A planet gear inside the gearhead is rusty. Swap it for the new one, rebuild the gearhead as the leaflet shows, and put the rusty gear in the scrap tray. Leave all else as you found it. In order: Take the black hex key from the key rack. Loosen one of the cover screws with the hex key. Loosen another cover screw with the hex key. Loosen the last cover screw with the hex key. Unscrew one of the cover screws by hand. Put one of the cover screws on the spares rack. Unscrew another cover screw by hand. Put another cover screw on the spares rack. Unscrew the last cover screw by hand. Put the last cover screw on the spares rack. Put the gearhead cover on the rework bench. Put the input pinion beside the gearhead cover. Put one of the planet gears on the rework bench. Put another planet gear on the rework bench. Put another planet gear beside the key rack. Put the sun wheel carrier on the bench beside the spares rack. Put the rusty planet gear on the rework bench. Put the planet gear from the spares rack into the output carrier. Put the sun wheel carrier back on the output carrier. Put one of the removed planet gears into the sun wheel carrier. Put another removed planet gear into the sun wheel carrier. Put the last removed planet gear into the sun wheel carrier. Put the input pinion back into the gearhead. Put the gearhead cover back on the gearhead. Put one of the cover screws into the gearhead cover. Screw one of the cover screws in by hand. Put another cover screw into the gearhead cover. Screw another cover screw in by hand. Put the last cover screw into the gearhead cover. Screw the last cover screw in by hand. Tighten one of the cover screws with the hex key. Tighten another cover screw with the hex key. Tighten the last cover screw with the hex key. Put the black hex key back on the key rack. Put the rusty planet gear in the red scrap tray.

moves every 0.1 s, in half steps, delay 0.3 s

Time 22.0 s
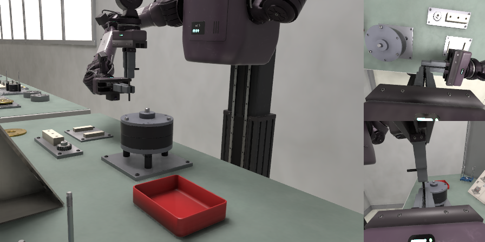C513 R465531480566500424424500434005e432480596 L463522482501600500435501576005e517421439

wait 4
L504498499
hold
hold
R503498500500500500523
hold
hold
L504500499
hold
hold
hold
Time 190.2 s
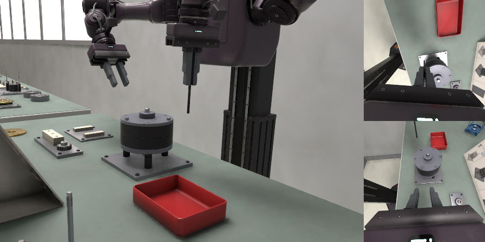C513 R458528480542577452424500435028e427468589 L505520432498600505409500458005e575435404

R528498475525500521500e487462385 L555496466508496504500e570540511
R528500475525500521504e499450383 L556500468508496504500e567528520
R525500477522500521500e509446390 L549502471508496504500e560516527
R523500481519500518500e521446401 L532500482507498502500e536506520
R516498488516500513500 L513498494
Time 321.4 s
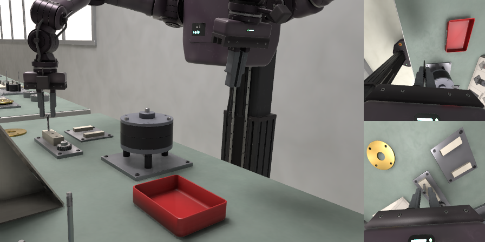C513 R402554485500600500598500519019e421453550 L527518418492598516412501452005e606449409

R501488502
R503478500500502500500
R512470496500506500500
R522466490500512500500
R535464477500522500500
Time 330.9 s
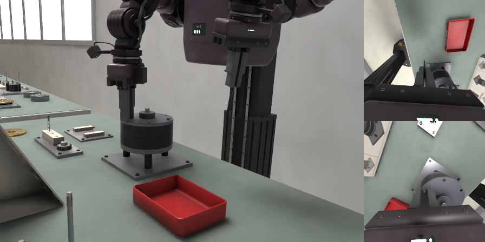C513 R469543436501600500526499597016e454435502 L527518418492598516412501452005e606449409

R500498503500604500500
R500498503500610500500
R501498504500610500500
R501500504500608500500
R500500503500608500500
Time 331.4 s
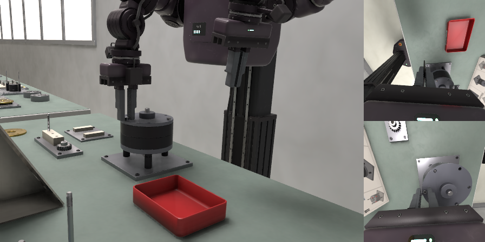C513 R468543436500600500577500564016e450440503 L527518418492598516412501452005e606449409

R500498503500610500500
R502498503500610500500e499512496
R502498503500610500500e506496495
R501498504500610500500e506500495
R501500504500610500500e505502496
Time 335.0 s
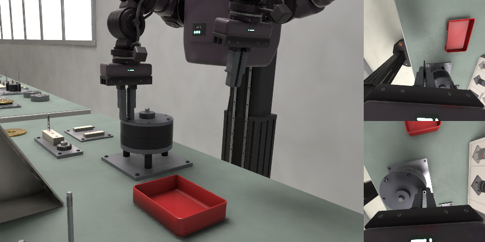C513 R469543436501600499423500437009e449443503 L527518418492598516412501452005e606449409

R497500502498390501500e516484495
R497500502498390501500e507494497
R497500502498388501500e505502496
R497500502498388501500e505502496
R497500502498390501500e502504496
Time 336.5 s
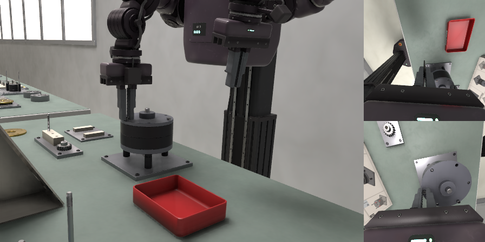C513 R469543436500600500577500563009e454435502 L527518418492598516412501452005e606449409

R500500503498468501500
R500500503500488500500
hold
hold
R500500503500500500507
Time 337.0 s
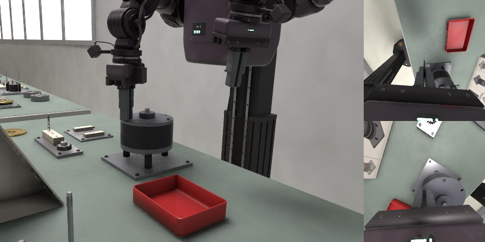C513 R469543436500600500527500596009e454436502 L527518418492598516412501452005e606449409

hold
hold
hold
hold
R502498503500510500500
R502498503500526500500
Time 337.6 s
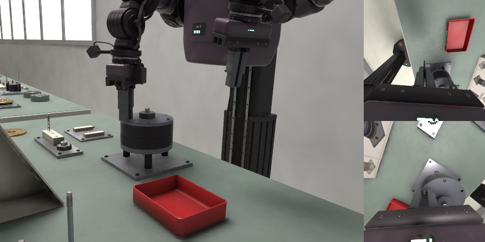C513 R468543436500600500526500597016e454436502 L527519418492598516412501452005e606449409

R500498503497554500500
R500498503497586500500
R500498503500604500500
R500498503500608500500
R501498502500610500500
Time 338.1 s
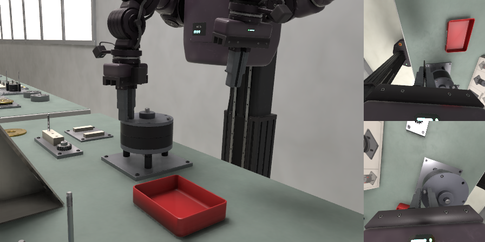C513 R469543436500600499554500584016e452437502 L527518418492598516412500452005e606449409

R500498503500610500500
R501498504500610500500
R501500504500610500500e493520498
R500500503500608500500e500510497
R500498503500608500500e505502496
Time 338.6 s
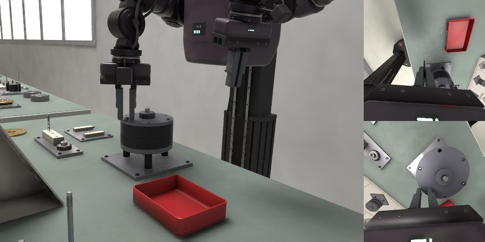C513 R468543436500600500600500496016e447446503 L527518418492598516412501452005e606449409

R502498503500610500500e503504498
R502498503500610500500e502502496
R501500504500610500500e505498496
R500500503500610500500e503500498
R501498504500610500500e503504498
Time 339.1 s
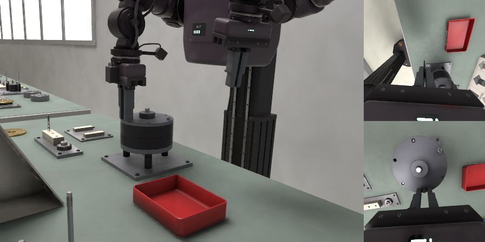C513 R469543436500600500547500412016e446449503 L527519418492598516412501452005e606449409

R500496503500610500500e503500498
R501498504500610500500e502504496
R500498503500610500500e502502496
R500500503500610500500e505498496
R501500504500610500500e503502498
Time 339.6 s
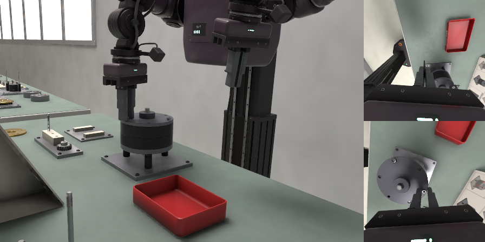C513 R469543436500600500447500415016e446449503 L527518418492598516412501452005e606449409

R501498504500610500500e503502498
R500498503499608498500e500508497
R500498503499580498500
R501500504500536500500
hold
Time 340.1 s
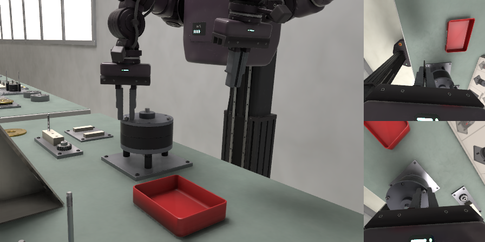C513 R469543436500600500400500494016e446449503 L527519418492598516412501452005e606449409

R501498502500500500495
hold
R501498504500500500495
hold
R500498503500500500497
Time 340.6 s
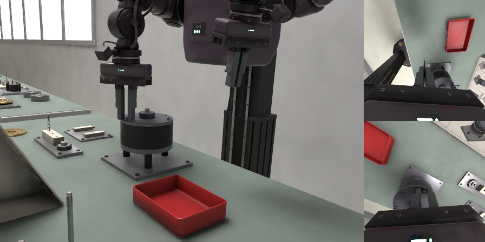C513 R469543436500600500405500530016e445451503 L527518418492598516412501452005e606449409

hold
hold
R498498504498470501497
R498498504498426501500
R498498504500398500500e516470495
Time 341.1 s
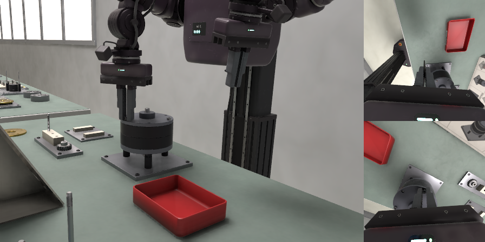C513 R469543436500600500405500530009e445451503 L527518418492598516412500452005e606449409

R498498504500390500500
R498498504498390501500
R498498504498390501500e523468494
R498498504500390503500
R498498504500390503500
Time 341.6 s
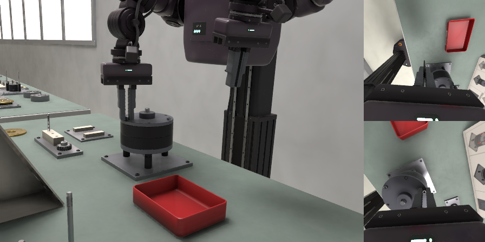C513 R469543436501600500411500454009e447445503 L527518418492598516412500452005e606449409

R497500502500390500500
R497500502500390500500
R497500502498390501500e515490493
R497500502500390503500e507498497
R497500502498390501500e502504496
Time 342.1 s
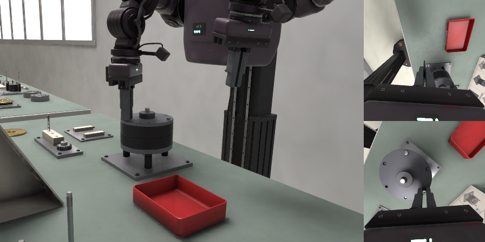C513 R469543436501600500496500400009e452437502 L527518418492598516412500452005e606449409

R497500502498390501500e500504497
R497500502498392501500e502504496
R497500502498392501500e503504498
R497500502498390501500e500506497
R497500502498390501500e502504496
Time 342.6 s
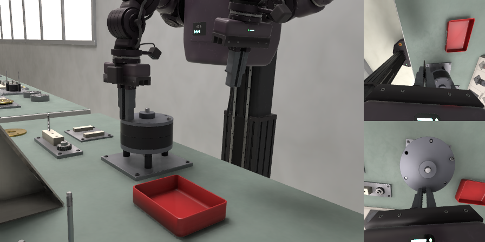C513 R469543436500600500585500447009e454435502 L527518418492598516412500452005e606449409

R498500501500392500500e503502495
R498500501500390500500e503504495
R498500501498390501500e503502495
R498500501498390501500e500504497
R498500501498410501500e500506497
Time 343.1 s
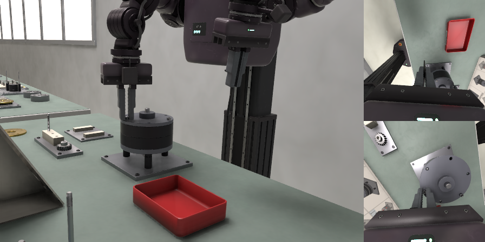C513 R469543436501600500589499546009e454435502 L527518418492598516412500452005e606449409

R500500503500440500500
R500500503500468500500
hold
R500500503498498501500
hold
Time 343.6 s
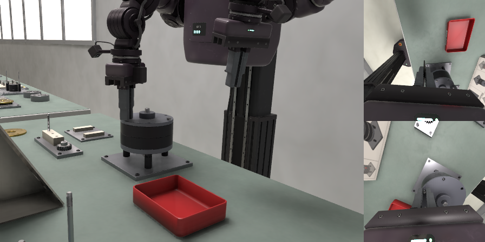C513 R469543436500600500529500596009e455435502 L527519418492598516412501452005e606449409

R500500503500500500507
hold
hold
hold
hold
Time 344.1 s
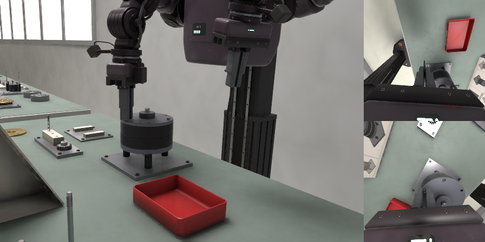C513 R469543436500600500526500597009e455434502 L527518418492598516412501452005e606449409

hold
hold
R501498504500510500500
R500496503500526500500
R500498503500554500500
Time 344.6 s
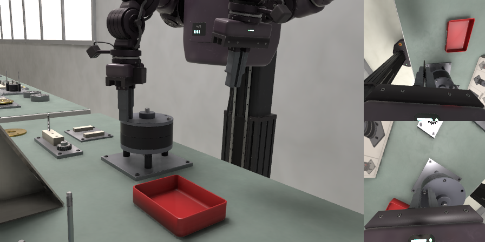C513 R469543436500600500526500596016e455435502 L527519418492598516412501452005e606449409

R500500503500586500500
R501500502498604501500
R500498503498608501500
R501498504499608498500
R501498504499610498500
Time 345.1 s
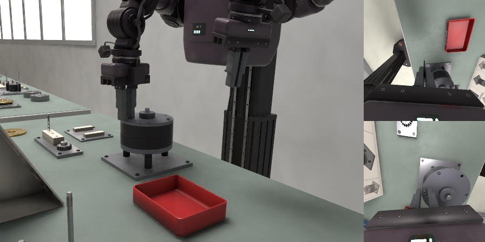C513 R468543436500600500570500571016e452438502 L527518418492598516412500452005e606449409

R500498503500610500500
R500498503500610500500
R501500504500610500500e499514496
R500500503500610500500e503504495
R501498502500610500500e505502493
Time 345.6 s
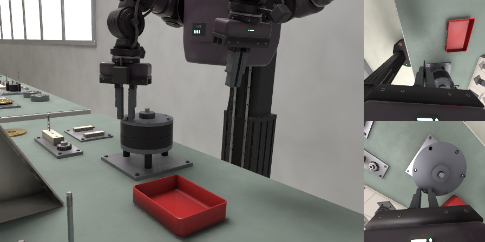C513 R468543436500600500597500475016e446447503 L527518418492598516412501452005e606449409

R502498503500610500500e505502496
R501500504500608500500e505502496
R501498504500610500500e505500496
R500498503500610500500e505498496
R501500504500610500500e502504496
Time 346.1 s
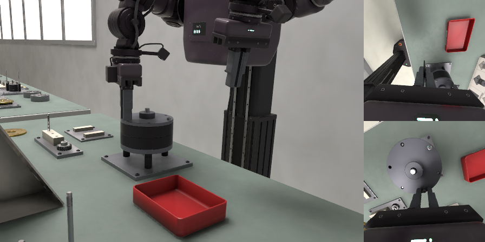C513 R468543436500600500527500404016e446449503 L527519418492598516412501452005e606449409

R500498503499610498500e503502498
R500498503499610498500e502504499
R501498504500610500500e502504496
R502498503500610500500e503502495
R501500504500608500500e505502496
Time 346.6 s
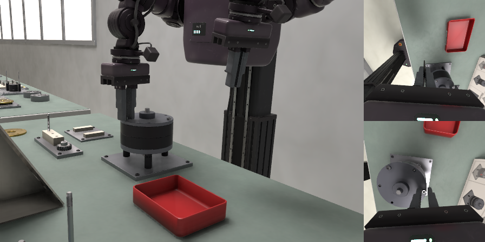C513 R468543436500600500438500422016e446449503 L527519418492598516412501452005e606449409

R500500503500608500500e505500496
R500498503500582500500
R501498504500536500500
R501500504499508498500
R500498503499500498495
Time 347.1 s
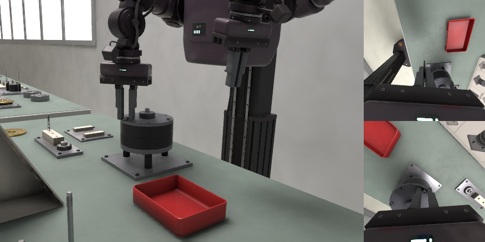C513 R469543436499600500402500522016e446449503 L527518418492598516412500452005e606449409

hold
R500498503500500500495
hold
hold
R501498504500500500497
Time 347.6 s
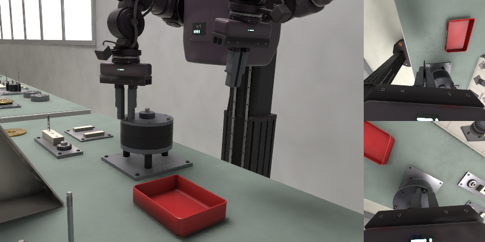C513 R469543436500600500405500530016e445450503 L527518418492598516412501452005e606449409

hold
R499498506500500500497
hold
hold
hold
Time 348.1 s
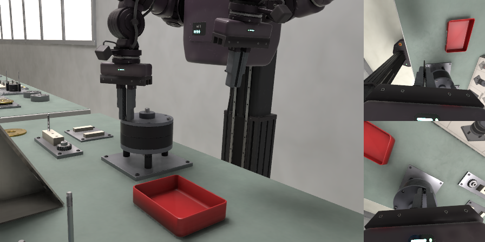C513 R469543436500600500405500530009e445450503 L527519418492598516412501452005e606449409

R498498504500470500500
R498498504501426502500e516476495
R498498504500398503500
R498498504498390501500
R498498504500388500500e523468494
R498500504501390502500
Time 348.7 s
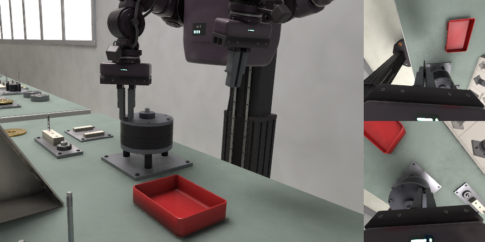C513 R469543436500600500400500494009e446447503 L527519418492598516412501452005e606449409

R498500504500390503500
R498500504498390501500e526468494
R497500502498390501500e523476494
R497500502500390503500e515490493
R497500502500390503500e506500495
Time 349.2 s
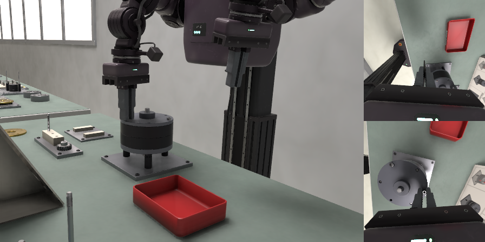C513 R469543436500600500455500411009e451439503 L527518418492598516412500452005e606449409

R497500502500390500500e502502496
R497500502500390500500e502504496
R497500502498388501500e503504498
R496500501498388501500e505500496
R497500500498390501500e503502495
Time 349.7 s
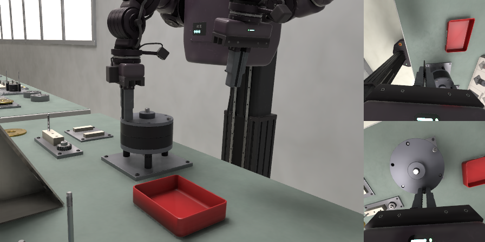C513 R469543436501600500546500411009e454435502 L527518418492598516412500452005e606449409

R497500500498392501500e502504496
R497500500498390501500e500506497
R498500501498390501500e503504498
R498500501498390501500e500504497
R498500501498390501500e502504496
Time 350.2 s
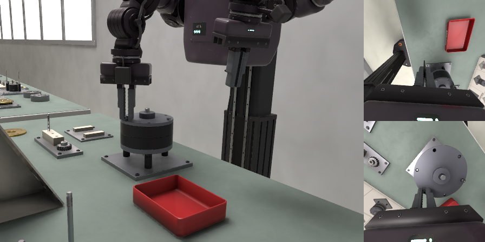C513 R469543436500600500600500506009e454435502 L527519418492598516412501452005e606449409

R498500501500390500500e503502495
R498500501500408500500e505502496
R498500501500438500500e500504497
R498500501498468501500
hold
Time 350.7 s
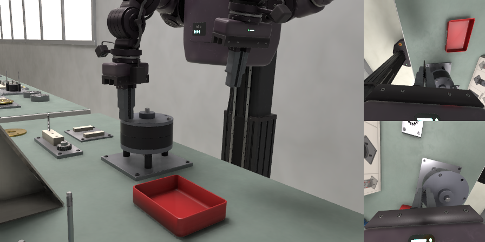C513 R469543436500600500546500589009e454435502 L527518418492598516412501452005e606449409

hold
R500500503500500500507
hold
hold
hold
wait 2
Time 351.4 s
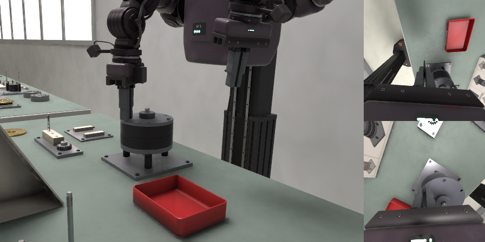C513 R469543436500600500526500597009e454435502 L527518418492598516412501452005e606449409

R502498503500504500500
R502498503500518500500
R500498503500538500500
R500498503499570498500
R500498503497596500500
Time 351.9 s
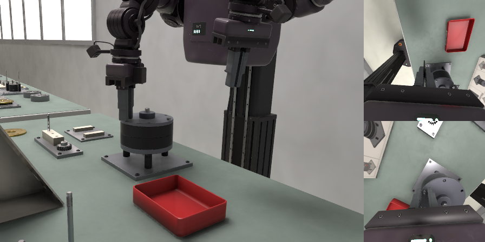C513 R468543436500600500527500596016e454435502 L527518418492598516412501452005e606449409

R500498503500608500500
R500498503500610500500
R501498504500608500500
R502498503500610500500
R500500503500610500500
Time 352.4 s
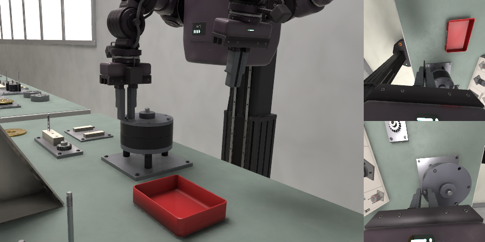C513 R468543436500600500577500564016e450441503 L527518418492598516412501452005e606449409

R500500503500610500500e499516496
R500498503500610500500e505504496
R502498503500608500500e505502496
R502498503500610500500e503500495
R500498503500610500500e502504496
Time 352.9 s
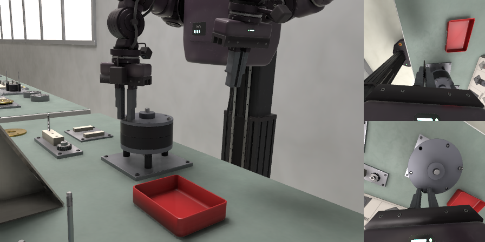C513 R468543436500600500589500455016e446449503 L527519418492598516412501452005e606449409

R500500503500610500500e503504498
R501500504500610500500e503504498
R501496504500610500500e502500496
R501498504500608500500e505498496
R500500503500610500500e505500496
